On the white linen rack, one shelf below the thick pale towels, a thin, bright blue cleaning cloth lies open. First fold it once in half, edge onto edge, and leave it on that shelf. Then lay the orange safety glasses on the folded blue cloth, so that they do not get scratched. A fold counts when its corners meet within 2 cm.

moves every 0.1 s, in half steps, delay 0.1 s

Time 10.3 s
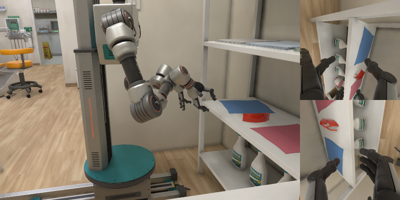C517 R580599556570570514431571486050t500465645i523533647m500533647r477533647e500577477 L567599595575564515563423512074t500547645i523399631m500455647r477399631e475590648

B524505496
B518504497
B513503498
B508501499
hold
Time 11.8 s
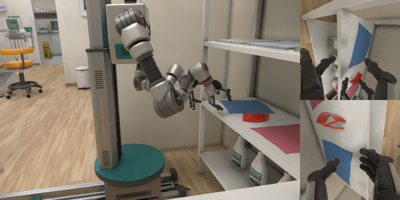C517 R602602565555583507417555492050t500465645i523533647m500533647r477533647e526575497 L578599596575564514563423512074t500547645i523399631m500455647r477399631e485590649

R577514563498514541500
R577514563498514541500
R573518556498512541500
R563522546497510540500
R548526529499506536500
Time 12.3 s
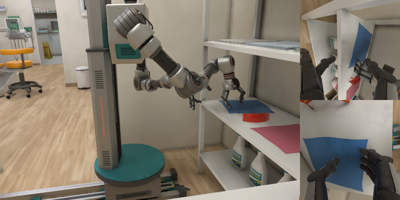C517 R621607581519598500402519502050t500465645i523533647m500533647r477533647e549558528 L578599596575564514563423512074t500547645i523399631m500455647r477399631e485590649

R533528515501502529500
R518526504502502516500
R507520500500502507500
R503514498
R502508499
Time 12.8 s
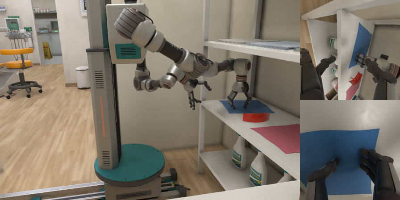C517 R627614584499600500400499505050t500465645i523533647m500533647r477533647e554546541 L578599596575564514563423512074t500547645i523399631m500455647r477399631e485590649

hold
hold
R500506500
R500508500i500501500m500501500
Rr500501500
hold
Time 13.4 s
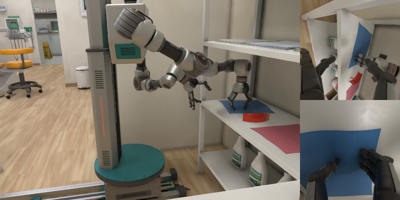C517 R627614584499600500400499505050t500465645i523533646m500533646r477533646e554546541 L578599596575564514563423512074t500547645i523399631m500455647r477399631e485590649

hold
R494508495499498498500
R487508489499496498500
R479508481500494500500
R470508472500492500500
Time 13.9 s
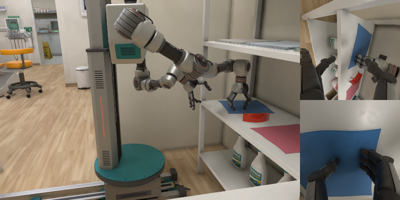C517 R625614582499600500400499502050t500465645i523532646m500532646r477532646e553550537 L578599596575564514563423512074t500547645i523399631m500455647r477399631e485590649

R467508467500490500500r500502501
R463508465500490500500i500502501m500502501
R461508467500488500500e470544452
R462508468500488500500
R464508467499490498500
